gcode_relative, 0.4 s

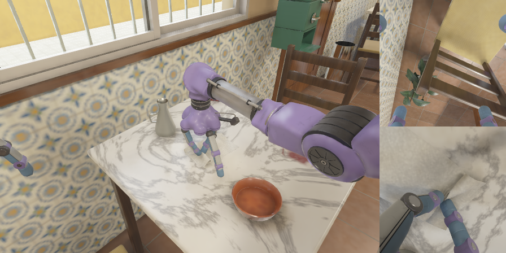R 676 -482 772, 1 0 -100, 38 93 0, 0, tips 0 -11 182, 130 0 170, 0 7 182, -131 0 170. L 798 75 998, 6 5 -100, -47 -88 -7, 195, tips 0 110 179, 110 0 179, 0 -110 179, -110 0 179. Camera 269 5 1326, 56 -60 -58, -74 -67 -3

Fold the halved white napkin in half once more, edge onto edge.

T1 M100 (index) -8.4 0.0 4.7
T1 M100 (ring) 2.6 0.0 1.7
